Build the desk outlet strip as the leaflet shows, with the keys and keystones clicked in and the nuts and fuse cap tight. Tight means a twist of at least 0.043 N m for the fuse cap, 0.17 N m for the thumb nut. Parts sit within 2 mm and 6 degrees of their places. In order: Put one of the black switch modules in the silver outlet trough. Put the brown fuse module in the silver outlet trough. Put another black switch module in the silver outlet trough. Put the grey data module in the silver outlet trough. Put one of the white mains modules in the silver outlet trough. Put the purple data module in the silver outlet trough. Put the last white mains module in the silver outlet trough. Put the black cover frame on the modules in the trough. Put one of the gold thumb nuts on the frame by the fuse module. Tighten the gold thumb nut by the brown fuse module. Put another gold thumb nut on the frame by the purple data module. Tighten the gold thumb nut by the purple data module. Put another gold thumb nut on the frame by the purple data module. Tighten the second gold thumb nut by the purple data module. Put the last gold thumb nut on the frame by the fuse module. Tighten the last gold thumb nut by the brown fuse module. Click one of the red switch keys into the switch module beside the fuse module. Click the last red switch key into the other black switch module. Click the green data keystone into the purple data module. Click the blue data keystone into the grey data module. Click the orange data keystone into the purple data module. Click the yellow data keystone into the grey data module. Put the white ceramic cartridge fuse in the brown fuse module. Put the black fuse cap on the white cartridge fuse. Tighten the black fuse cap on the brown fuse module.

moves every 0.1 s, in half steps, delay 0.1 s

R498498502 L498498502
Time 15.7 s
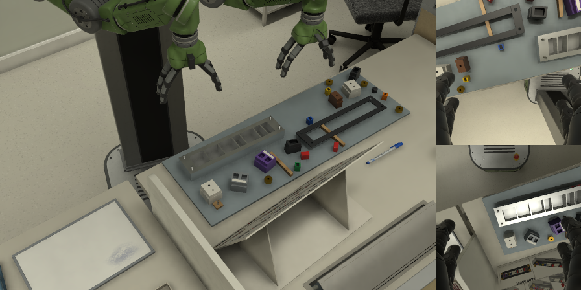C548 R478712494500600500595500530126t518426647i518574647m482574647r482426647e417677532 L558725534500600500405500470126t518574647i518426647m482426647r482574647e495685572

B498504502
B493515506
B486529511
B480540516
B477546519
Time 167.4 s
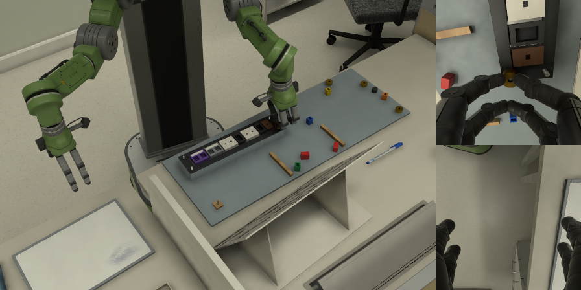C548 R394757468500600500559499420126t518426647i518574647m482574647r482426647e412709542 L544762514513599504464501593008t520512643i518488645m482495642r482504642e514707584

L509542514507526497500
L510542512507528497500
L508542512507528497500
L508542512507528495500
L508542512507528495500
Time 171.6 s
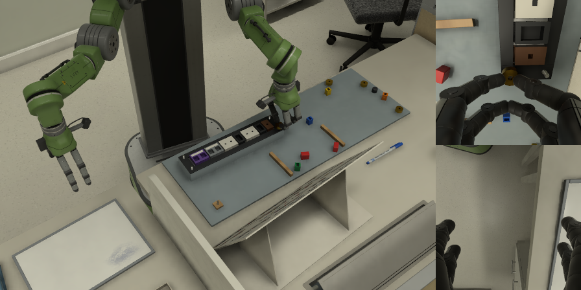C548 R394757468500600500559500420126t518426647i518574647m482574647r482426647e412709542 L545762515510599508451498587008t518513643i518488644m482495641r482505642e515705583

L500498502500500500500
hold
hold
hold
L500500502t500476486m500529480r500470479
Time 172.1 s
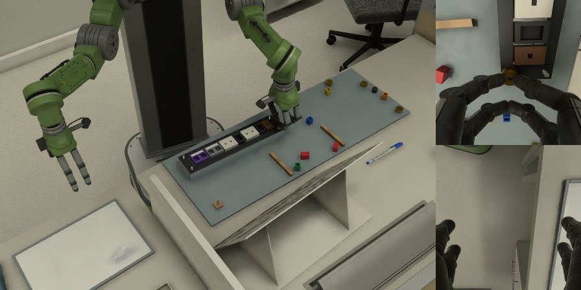C548 R394757468500600500560500420126t518426647i518574647m482574647r482426647e412709542 L545762515510599508452498587008t518513643i518488644m482495641r482505642e515704583

L501510504498496498500t500484493i500525486m500519490r500481489
L501518504499496496500t500498500i500506497m500499501r500501500
Lt500507503i500492502m500486505r500515505
Lt501509504i500490503m500485505r500515505
L503520503t501511505i500489503r500513504
Lt501512505r500506501
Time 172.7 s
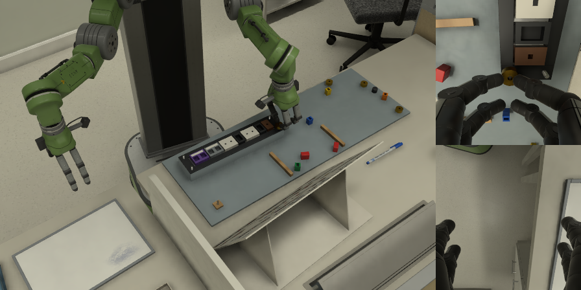C548 R394757468500600500560500420126t518426647i518574647m482574647r482426647e412709542 L545762515512599507450499587013t518513643i518484645m482486645r482515645e515705583

L501520506t501512505i500499500
Lt501512505m500499500
Lt501513506
Lt501514506
Lt500515506
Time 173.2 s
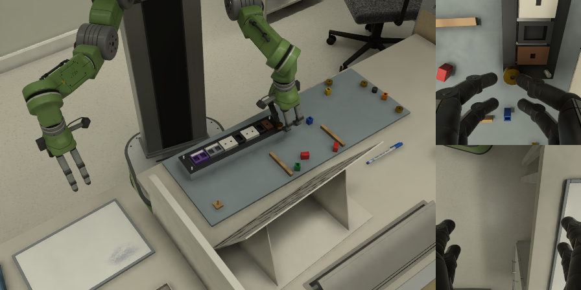C548 R394757468500600500560500420126t518426647i518574647m482574647r482426647e412709542 L545762514511599507450499587021t519516645i518479647m482480647r482520646e515705583

Lt500516505
L498524510502490498500t500508503i500504500m500504500r500497500
L492532519503456497500t500504502i500505500m500505500r500495500
L487536522503442497500t500502502i500501500m500502500r500499500e497506505
Re500500500 L491536512503498497500t501499501i500505498m500505498r500495498e493524511
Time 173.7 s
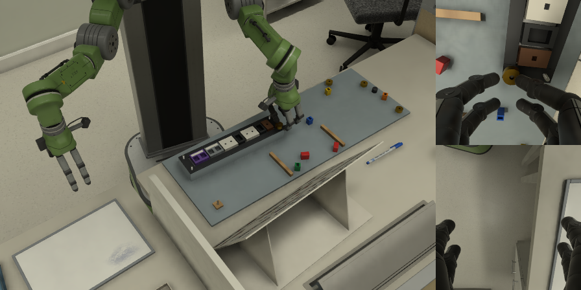C548 R394757468500600500560499420126t518426647i518574647m482574647r482426647e412709542 L544762516510599510432499573014t517512643i518482647m482483647r482517647e515703583

L500534500502572498500t502498501i500511495m500511495r500489495
L504532491502614498500t502495499i500520491m500518491r500483492
L505532489501624496500t501496500i500520492m500514493r500486494
L501532488500626498500t500495501r500492497
L500532492502626498500t499494500m500506498
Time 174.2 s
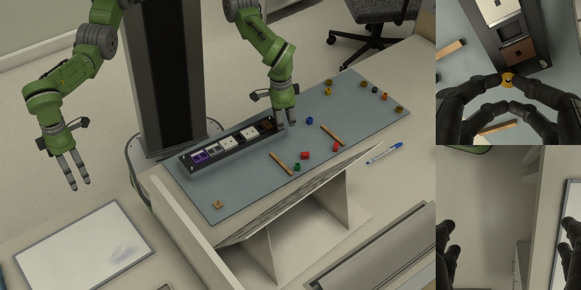C548 R394757468500600500559499420126t518426647i518574647m482574647r482426647e412709542 L544763513514599499500501600009t519511642i518486644m482494641r482507641e514709586

L500532492501624496500t499498501i500510497m500501500r500499500
L502532492501602496500t499504503i500500502m500492504r500507504
L509528498500520498500t499508504i500494504m500487505r500513505
L513526505500434498500t499510505i500492504
L514526509501386496500t499511505i500491505m500492502
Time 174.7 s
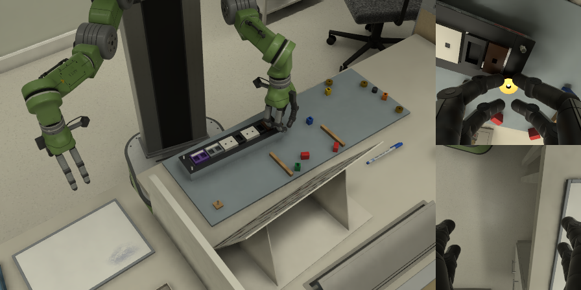C548 R394757469500600499559499420126t518426647i518574647m482574647r482426647e412709542 L543764512511599492551501586013t519517646i518488642m482484646r482516646e513712589

L517522514503374495500t499504501i500488506
L516520518503372495500t499500500i500485508
L516520520503370495500t500494499i500486508m500503500r500497500e504484482
L514518522503372495500t500495499i500493505m500505499r500495499e506486481
L516518522503396495500t501491497i500499502m500511496r500488496
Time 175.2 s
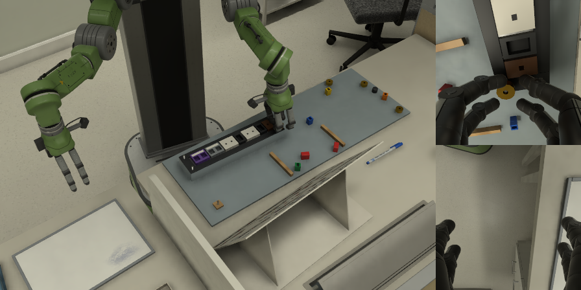C548 R393758468501600500559499420126t518426647i518574647m482574647r482426647e412709542 L541764514512599506457500590014t516521647i518491641m482482647r482518647e514708585

L519518515503476497500t505484494i500507499m500518493r500482493
L521518507503558497500t507482493i500509498m500518492r500482492
L518518502501604496500t506485495m500512495r500488495
L515518499501618496500i500508498
L511516496501622496500t501505503i500490506m500490504r500510504
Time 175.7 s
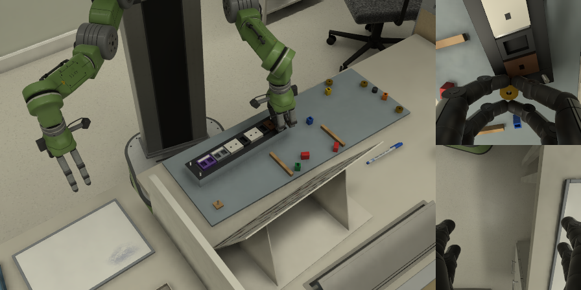C548 R394757468500600500560500420126t518426647i518574647m482574647r482426647e412708542 L544765513513599501490501600000t518509643i518494641m482494642r482506643e514710586

L508514494501624496500t501512504i500484507m500487504r500513504
L502514492500624498500t499515505i500482507m500487504r500513504
L503514495500602498500t499517505i500485505
L507516506502520498500t497518505i500486504
L513518515505438497500t494519504
